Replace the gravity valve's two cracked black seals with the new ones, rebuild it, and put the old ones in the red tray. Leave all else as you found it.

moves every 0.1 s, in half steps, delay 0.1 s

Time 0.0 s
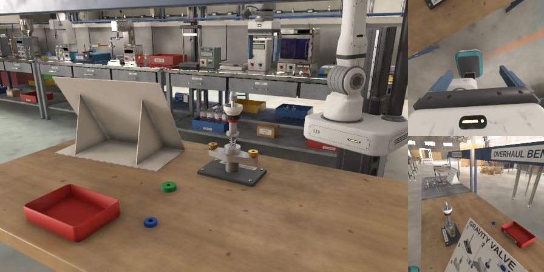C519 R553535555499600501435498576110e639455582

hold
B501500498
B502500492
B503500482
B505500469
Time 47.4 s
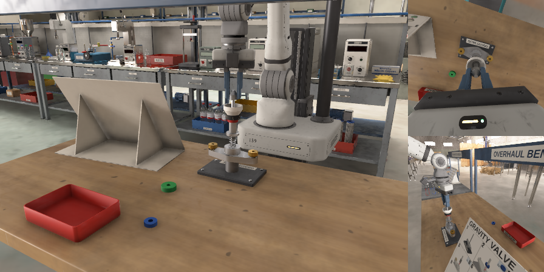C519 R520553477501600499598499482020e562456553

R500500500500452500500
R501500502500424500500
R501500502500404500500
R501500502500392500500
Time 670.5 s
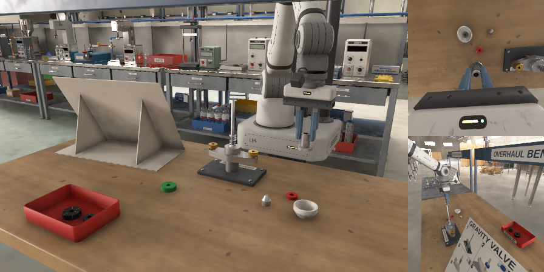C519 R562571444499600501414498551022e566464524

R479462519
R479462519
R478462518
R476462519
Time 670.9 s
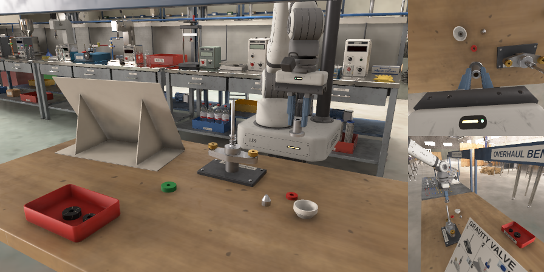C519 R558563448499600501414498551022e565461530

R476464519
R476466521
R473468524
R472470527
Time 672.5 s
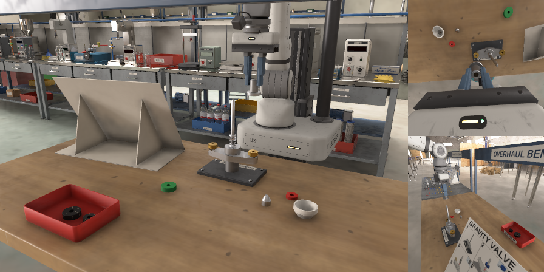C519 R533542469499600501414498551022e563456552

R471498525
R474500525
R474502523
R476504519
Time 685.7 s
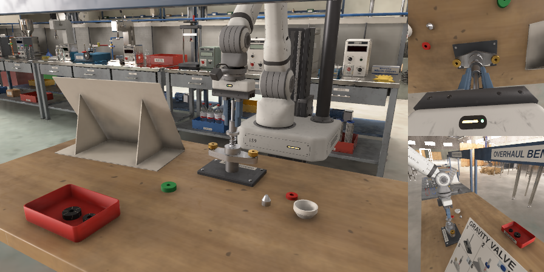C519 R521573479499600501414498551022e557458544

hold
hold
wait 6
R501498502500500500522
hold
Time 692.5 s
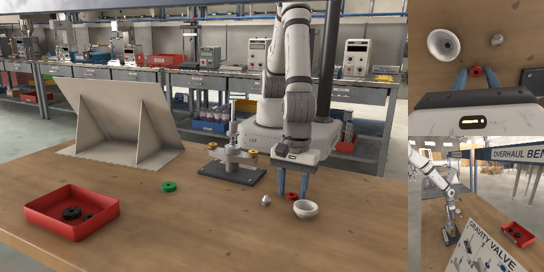C519 R556610441499600501414499551044e562479500

hold
R500500500500500500496
hold
hold
R500498500500500500496
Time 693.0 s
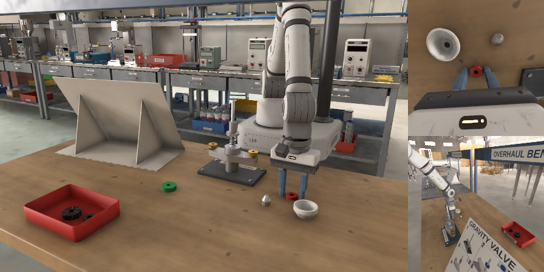C519 R557611441499600501414499551040e562479500

hold
R500500500500500500496
hold
R500500500500500500496
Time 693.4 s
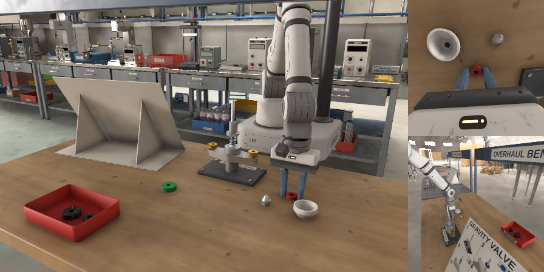C519 R557611441499600501414499551032e562479500

hold
R500498500500500500496
hold
R500500500
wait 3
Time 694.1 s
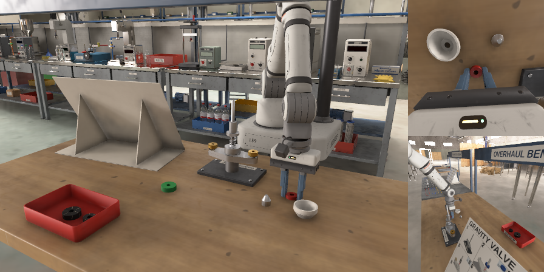C519 R557611441499600501414499551029e562479500

hold
R500496500
R500490500
R500484500
R500480500
R500476500
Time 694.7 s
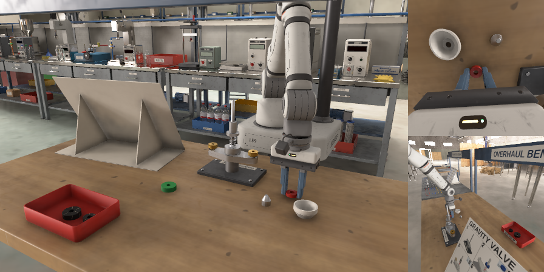C519 R557608441499600501414499551029e562478501

R498470501
R499466503
R499462503
R498460504
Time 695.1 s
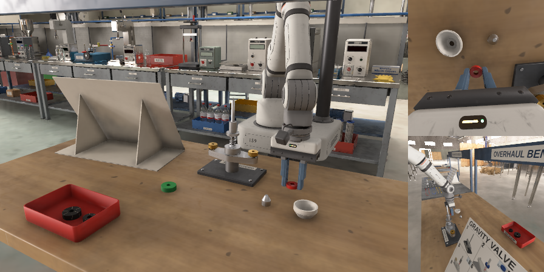C519 R556602442499600501414499551029e562475505

R495458506
R492456510
R491454511
R489452512
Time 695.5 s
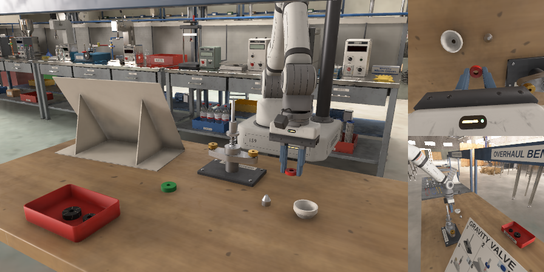C519 R555594443499600501414499551029e562471511

R486450512
R486452512
R487452514
R487452514
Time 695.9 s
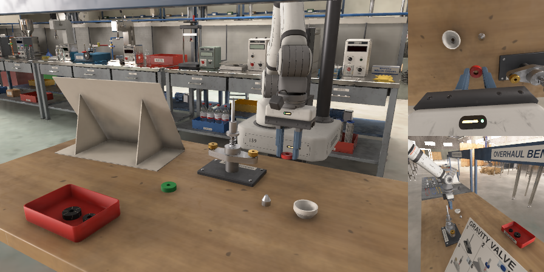C519 R553583445499600501414499551029e562467518

R487452514
R487452514
R487450514
R487450514
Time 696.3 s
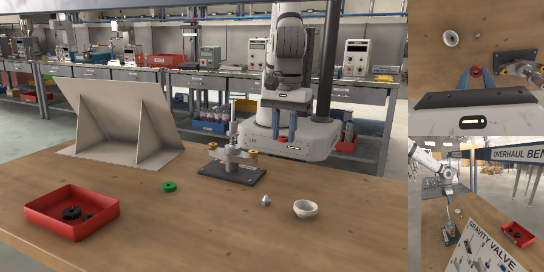C519 R550573448499600501414499551029e562464525

R487452514
R487454514
R486454515
R482454520
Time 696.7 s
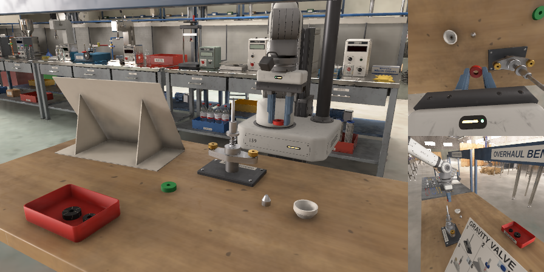C519 R547563451499600501414499551029e562461532

R480458524
R477462526
R473468528
R471472532
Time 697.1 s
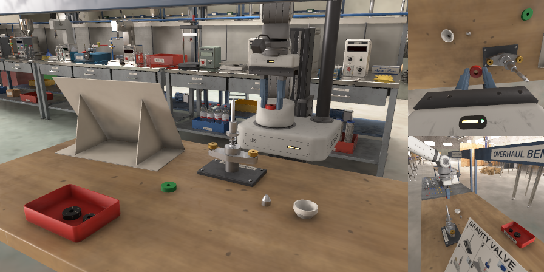C519 R543554456499600501414499551029e562459538

R471476535
R469478536
R468482534
R467484533
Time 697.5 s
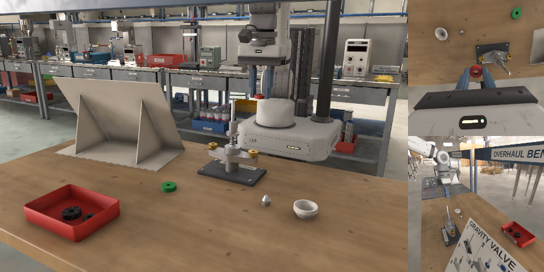C519 R537550462499600501414499551029e562457545

R469488533
R471492532
R473498531
R472500529
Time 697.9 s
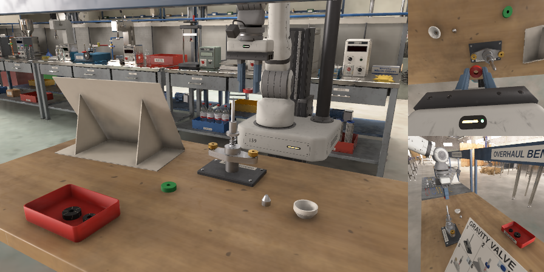C519 R530547470499600501414499551029e562456550

R473504528
R475506524
R478508520
R483506517
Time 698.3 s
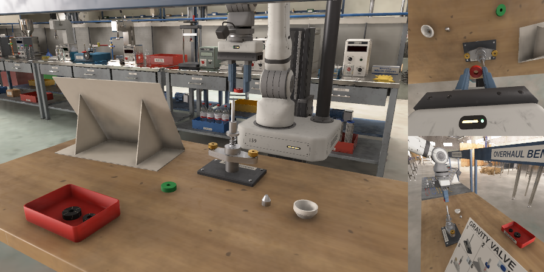C519 R524548475499600501414499551029e562456553

R487506516
R489504512
R491502508
hold
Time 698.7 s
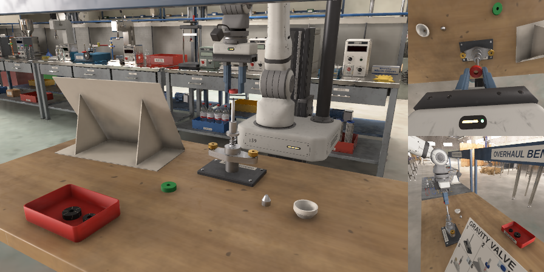C519 R521549478499600501414499551029e562456554

hold
R500500500
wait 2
R501502502
R501504502
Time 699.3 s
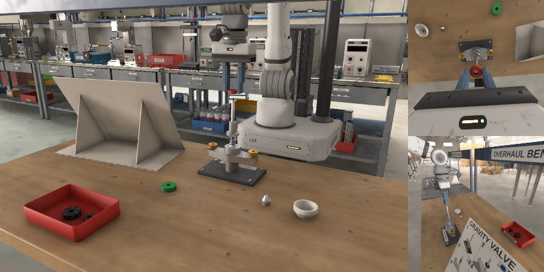C519 R521549479499600501414499551029e562456554

R501506502
R501508502
R501510502
R498508501
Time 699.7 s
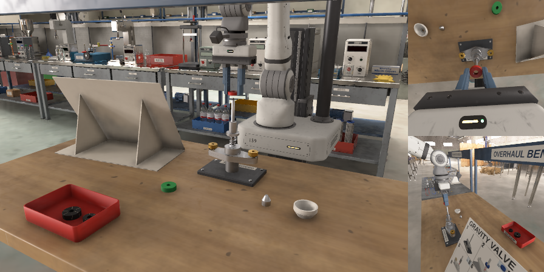C519 R521551479499600501414499551029e562456554

R500506500
R500506500
R500506500
R500506500
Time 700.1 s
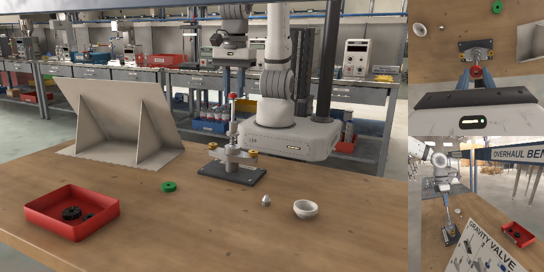C519 R521553479499600501414499551029e562456553

R500506500
R500506500
R500506500
R500506500
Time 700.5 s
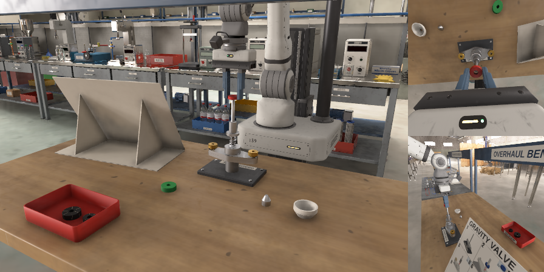C519 R521554479499600501414499551029e562456553

R500506500
R500506500
R500506500
R500504500
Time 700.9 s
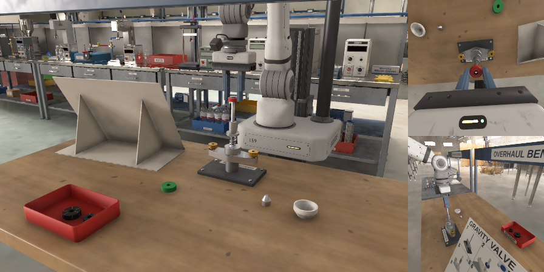C519 R521555479499600501414499551029e561456552

R500504500
R500504500
R501506502
R501506502
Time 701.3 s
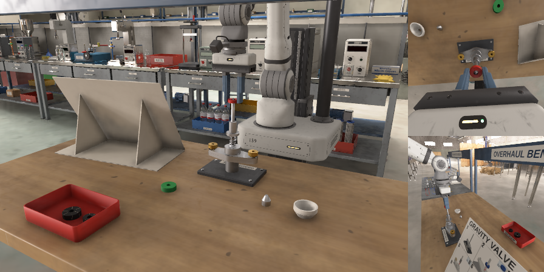C519 R521556479499600501414499551029e561456552

R500504500
R500504500
R500504500
R500506500
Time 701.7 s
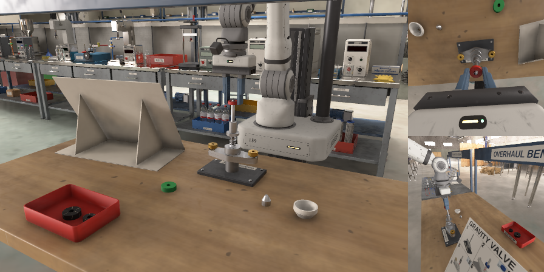C519 R521557479499600501414499551029e561456551

R500506500
R500504500
R500502500
hold
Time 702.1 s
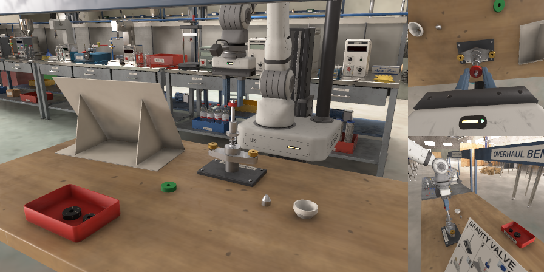C519 R521558479499600501414499551029e561456551

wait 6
R500502500
R500504500
R501508502
R501510502
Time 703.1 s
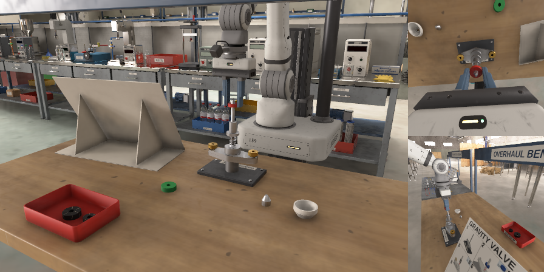C519 R521559479499600501414499551029e560456551

R500510500
R500512500
R500512500
R500512500
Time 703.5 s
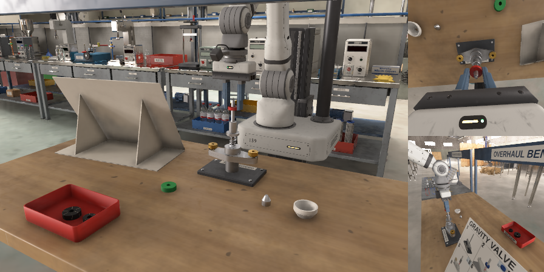C519 R521562479499600501414499551029e560457550

R500510500
R500510500
R500510500
R500510500
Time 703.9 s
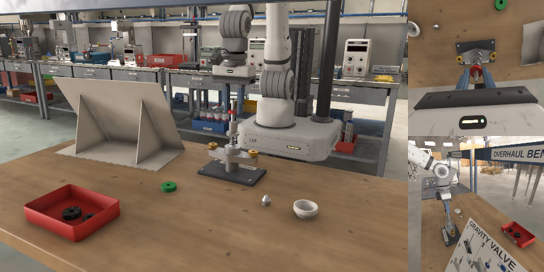C519 R521564479499600501414499551029e559457549

R500510500
R500510500
R500508500
R500508500
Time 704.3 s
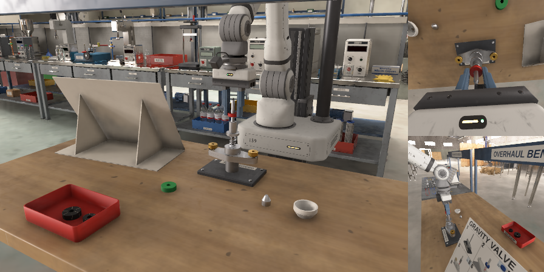C519 R521566479499600501414499551029e559457548

R500508500
R500506500
R500506500
R500506500
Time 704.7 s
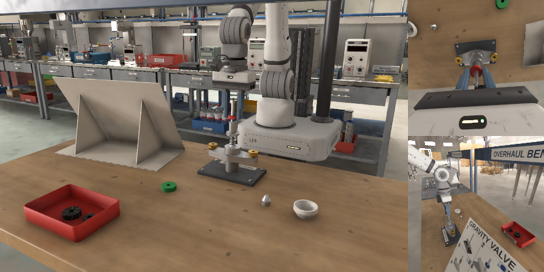C519 R521568479499600501414499551029e558457547

R500506500
R498504501
hold
R500502500
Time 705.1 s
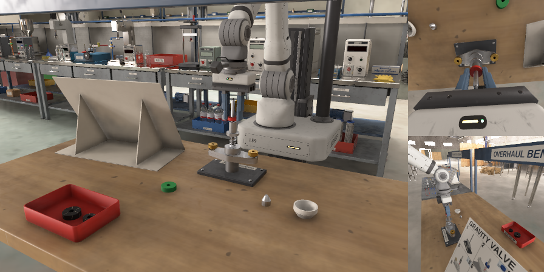C519 R521569479499600501414499551029e558457546

R500504500
hold
R501502502
R501502502
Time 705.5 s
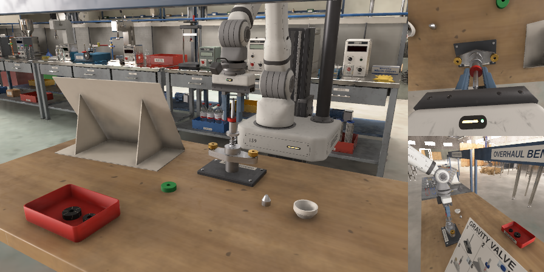C519 R521569479499600501414499551029e558457546

R500504500
hold
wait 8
R500500500500500500529
hold
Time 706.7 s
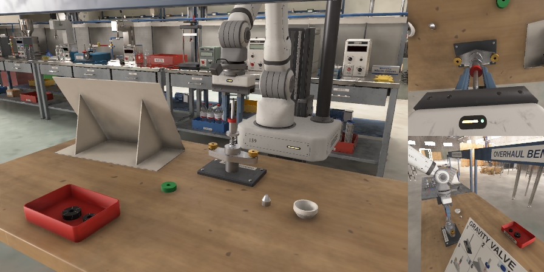C519 R521570479499600501414499551029e558457546

hold
hold
hold
hold
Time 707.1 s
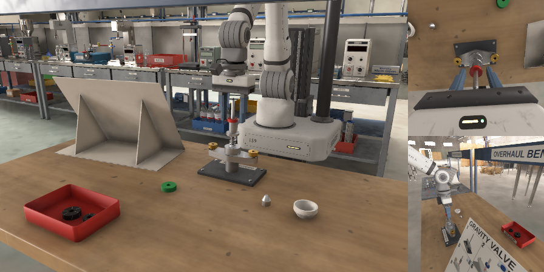C519 R521570479499600501414499551053e558458546

hold
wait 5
R500492500
R501480502
R501466502
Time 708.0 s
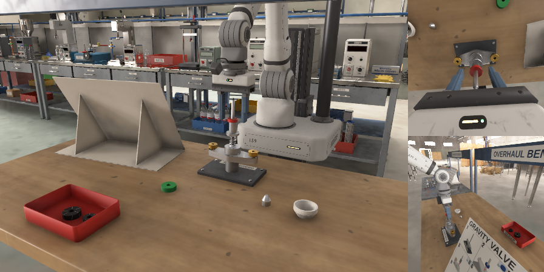C519 R521569479499600501414499551058e558457546

R500458500
R500450500
R499446498
R492442496
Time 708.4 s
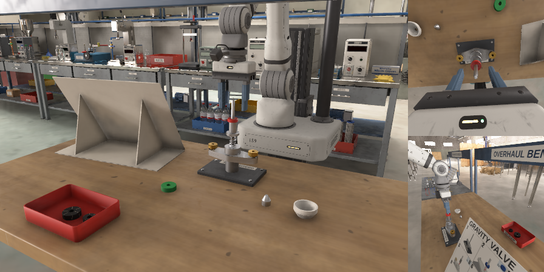C519 R521560479499600501414499551058e560457550

R482448488
R465464478
R454484469
R445498463
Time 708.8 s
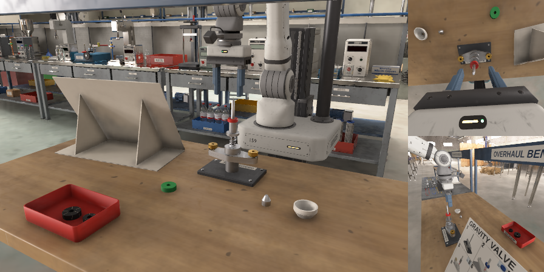C519 R516550476499600501414499551058e560456551

R442506462
R441510463
R441514463
R442524465
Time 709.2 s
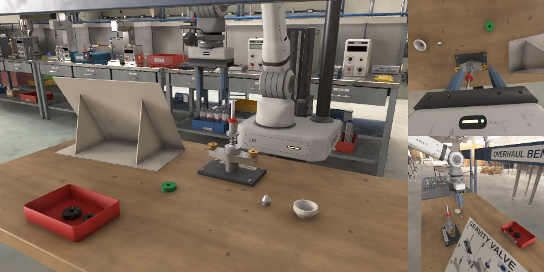C519 R504552468499600501414499551058e553459541

R442536469
R444546475
R446554479
R448558480
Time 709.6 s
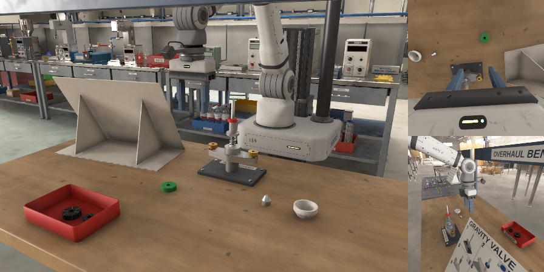C519 R492560461499600501414499551058e544464531

R448560480
R449558479
R452558480
R463558485
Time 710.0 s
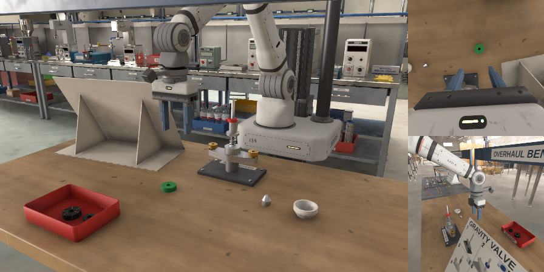C519 R481572457499600501414499551058e534471523

R473556489
R484552494
R492550496
R499548498
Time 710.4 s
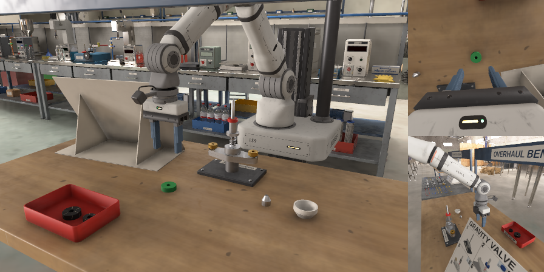C519 R476584455499600501414499551058e528477517

R502546499
R500544500
R500544500
R500542500
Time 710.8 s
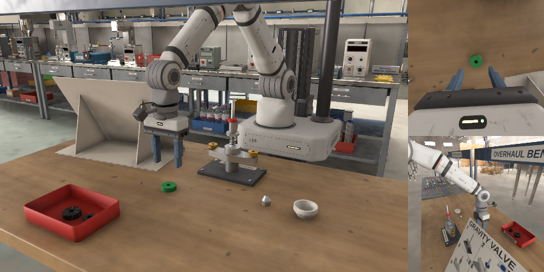C519 R476594454499600501414499551058e525481513

R503538501
R500528500
R501520502
R498510501
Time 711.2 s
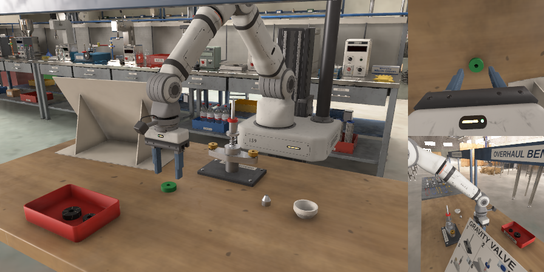C519 R476601454499600501414499551058e523484511

R500504500
R500500500
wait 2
R501502502
R500506500
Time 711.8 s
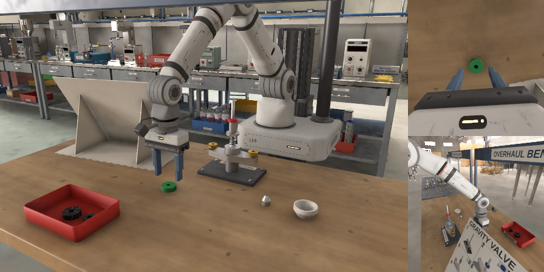C519 R476602455499600501414499551058e523485510

R500510500
R500514500
R501516502
R501516502
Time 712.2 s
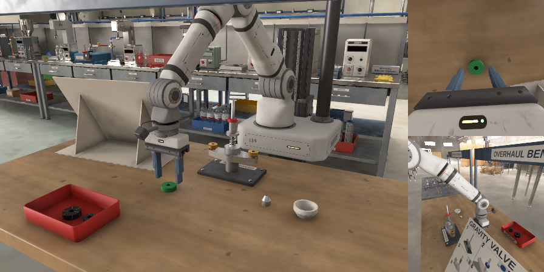C519 R476604455499600501414499551058e522485510

R500516500
R500516500
R500516500
R500516500
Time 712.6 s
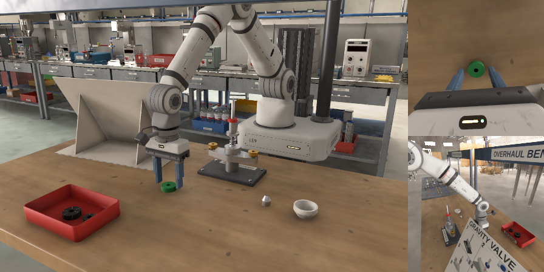C519 R476608455499600501414499551058e521487509

R500512500
R500508500
hold
hold
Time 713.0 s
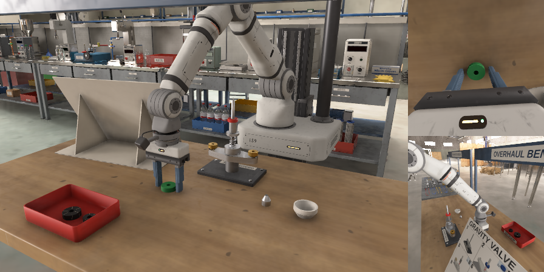C519 R476610455499600501414499551058e520488508

hold
R500500500500500500496
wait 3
R501500502500500500496
hold
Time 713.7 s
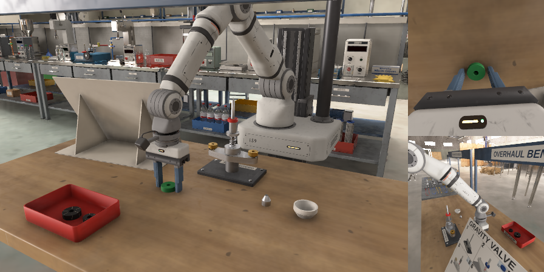C519 R476610455499600501414499551054e520489508

R500498500500500500496
hold
R500500500500500500496
hold
